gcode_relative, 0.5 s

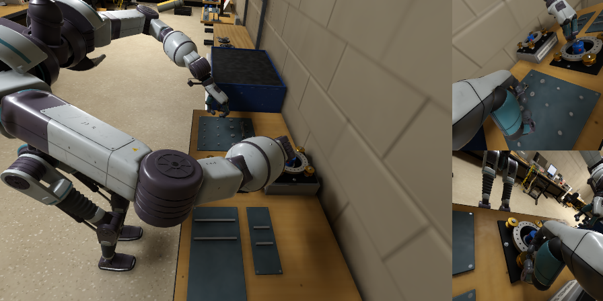R 701 -94 849, 0 1 -100, -74 67 1, 5, tips 24 40 133, 27 77 136, 9 54 93. L 604 293 904, 0 0 -100, -91 42 0, 9, tips 24 -37 133, 27 -79 135, 8 -54 93. Base. Camera 548 -707 1554, 9 74 -66, 100 -5 8

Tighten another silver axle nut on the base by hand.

T1 G91 G1 X-3.5 Y0.1 Z0.3 A0.3 B0.2 C47.7 S5.3
T2 G91 G1 X0.0 Y0.0 Z0.0 A0.0 B0.0 C0.0 S8.9
